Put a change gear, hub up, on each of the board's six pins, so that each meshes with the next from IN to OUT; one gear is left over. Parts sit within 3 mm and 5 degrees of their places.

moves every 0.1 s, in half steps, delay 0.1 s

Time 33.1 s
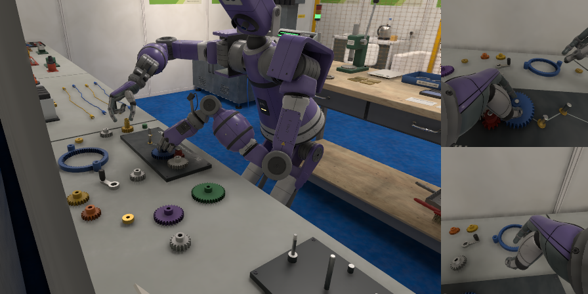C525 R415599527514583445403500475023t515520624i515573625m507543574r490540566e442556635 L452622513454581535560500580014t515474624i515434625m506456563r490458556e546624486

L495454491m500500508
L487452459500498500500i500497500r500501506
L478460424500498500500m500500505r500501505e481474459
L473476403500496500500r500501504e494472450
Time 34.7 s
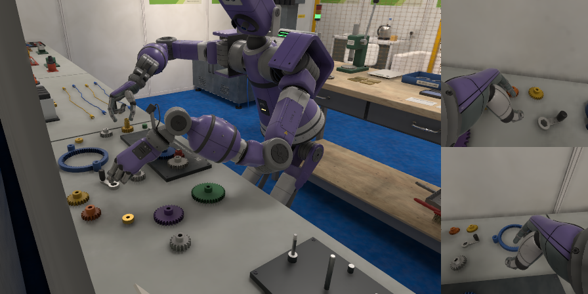C525 R415599527514583445403500475023t515520624i515573625m507543574r490540566e442556635 L430611442451581531552499585023t515480624i515427625m506457574r490460566e534601462

L469510419497496500500
L474514444
L479516468
L487512487500498500500
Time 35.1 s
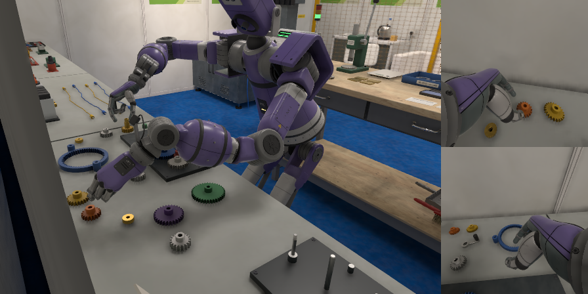C525 R415599527514583445403500475023t515520624i515573625m507543574r490540566e442556635 L424614427450582529550500586023t515480624i515427625m506457574r490460566e528595461

hold
hold
hold
hold
hold
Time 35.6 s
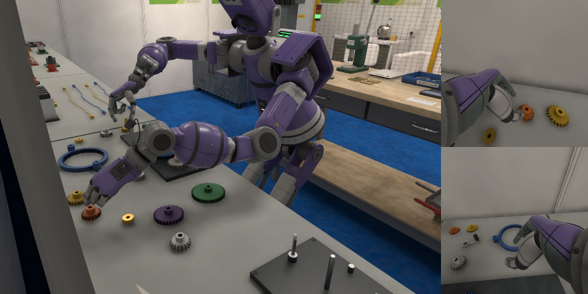C525 R415599527514583445403500475023t515520624i515573625m507543574r490540566e442556635 L423614426450582529550500587023t515480624i515427625m506457574r490460566e527595461

hold
L491516505
L481532511t500498500i500502500
L473542515t500495499i500504499m500500499r500500499
L473540515t500498500i500502500m499500500r500499500
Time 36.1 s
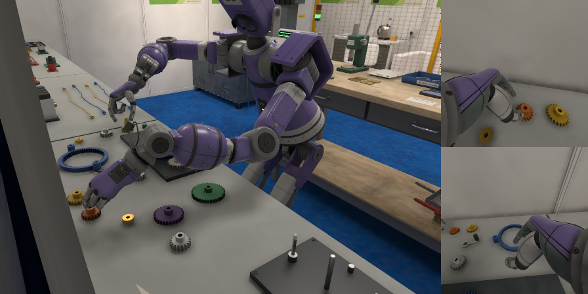C525 R415599527514583445403500475023t515520624i515573625m507543574r490540566e442556635 L420619427450582529550500587021t515479624i515428625m506457574r490460566e525596463

L479534512t500496499i500504499r500500499
L485526510t500500501i500500501m500500501r500500501
L491514505t500497500i500503500
L496506501t500497500i500503500
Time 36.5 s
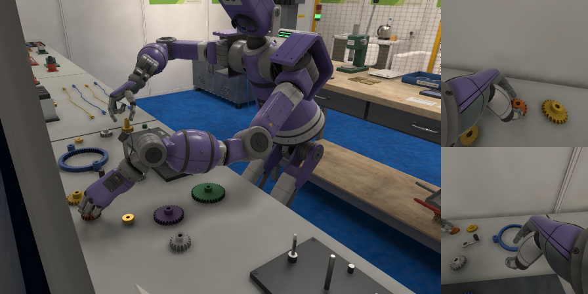C525 R415599527514583445403500475023t515520624i515573625m507543574r490540566e442556635 L416625430450582529550500587017t515476624i516430625m506457574r490460566e522596466

Lt500495500i500505500
hold
L500500500t500497500i500504500
Lt500499500i500505500
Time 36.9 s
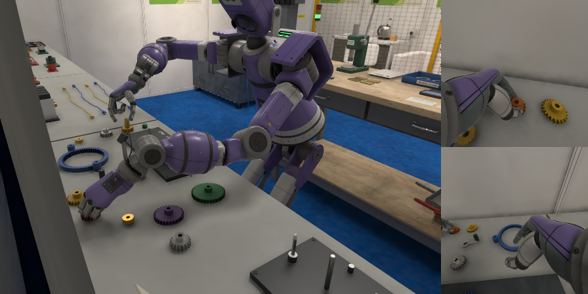C525 R415599527514583445403500475023t515520624i515573625m507543574r490540566e442556635 L416626430450582529550500587011t515472624i516434626m506457575r490460566e522596466

L500498500t500496499i500505499m500500499r500500499
L500478500t500490497i501509497m500500497r500500497
L501452504500502500500t501485495i502513495
L507432520500508500500t501486496m500500497r500500497
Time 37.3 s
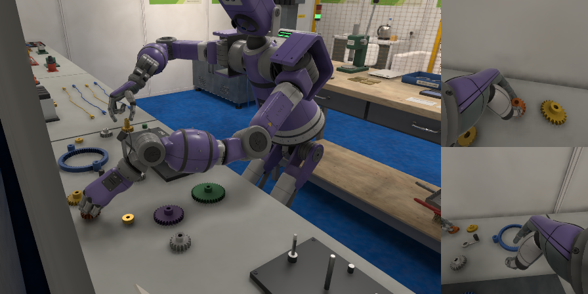C525 R415599527514583445403500475023t515520624i515573625m507543574r490540566e442556635 L416621430450582529550500586009t515470624i515436625m506457572r490460564e522595465

L515426542500514500500t501486496i502513496m500500497r500500497e519494482
L523444567500518500500m500500497
L526464587500520500500m500500497r500500497
L530484598502520499500
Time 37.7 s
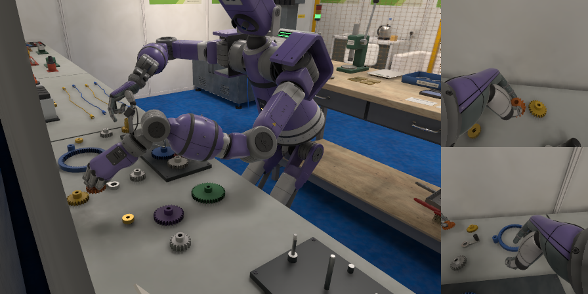C525 R415599527514583445403500475023t515520624i515573625m507543574r490540566e442556635 L420609443453582534560501580009t515470624i516437625m507456569r490460561e527597463

L531492599502518499500m500500497r500499497
L532498601502518499500
L532500601502520499500m500500497r500499497
L531502602502520499500
